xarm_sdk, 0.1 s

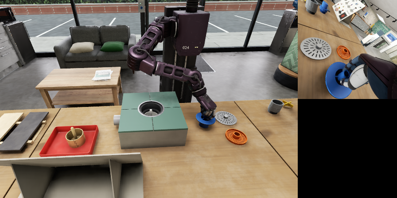R 462 5 56, 0 0 -100, 75 66 0, 14, tips 12 24 104, 20 52 106, 5 49 105, -8 34 50, -17 33 44. Base. Camera 1027 -313 567, -82 6 -57, 8 100 -1
arm.set_servo_cartesian([462.3, 4.8, 55.9, -180.0, 0.2, 131.0])
arm.set_gripper_position(150)
arm.move_thumb(12.3, 23.8, 104.3)
arm.move_index(19.8, 51.8, 105.7)
arm.move_middle(4.9, 49.5, 104.7)
arm.move_ring(-7.8, 33.6, 49.9)
arm.move_little(-17.4, 33.1, 44.5)
base.move(0.0, 0.0, 0.0)

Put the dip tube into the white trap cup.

arm.set_servo_cartesian([462.2, 4.2, 65.6, -180.0, 0.2, 131.0])
arm.set_gripper_position(4)
arm.move_thumb(14.3, 38.1, 100.3)
arm.move_index(18.3, 42.4, 102.7)
arm.move_middle(5.4, 44.9, 102.8)
arm.move_ring(-7.9, 33.7, 48.8)
arm.move_little(-17.3, 33.9, 43.4)
base.move(0.0, -0.2, 0.0)
